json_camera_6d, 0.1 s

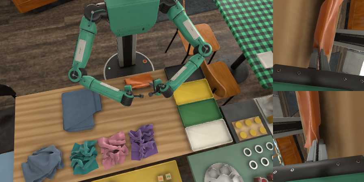R -46 -22 1385, 7 -37 93, 15 92 35, 4. L 110 -53 1406, -43 -26 86, -15 -92 -35, 4. Base. Camera 1293, 3 -41 -91
{"right": {"position": [-0.046, -0.022, 1.385], "rotation": [0.986, -0.120, -0.118, 0.155, 0.923, 0.352], "gripper": 0.004}, "left": {"position": [0.110, -0.053, 1.406], "rotation": [-0.889, 0.282, -0.361, -0.150, -0.924, -0.353], "gripper": 0.004}, "base": [0.000, 0.000, 0.000]}

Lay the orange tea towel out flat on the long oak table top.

{"right": {"position": [-0.043, -0.008, 1.382], "rotation": [0.987, -0.115, -0.111, 0.148, 0.921, 0.361], "gripper": 0.004}, "left": {"position": [0.113, -0.039, 1.404], "rotation": [-0.889, 0.284, -0.359, -0.148, -0.920, -0.362], "gripper": 0.004}, "base": [0.000, 0.000, 0.000]}
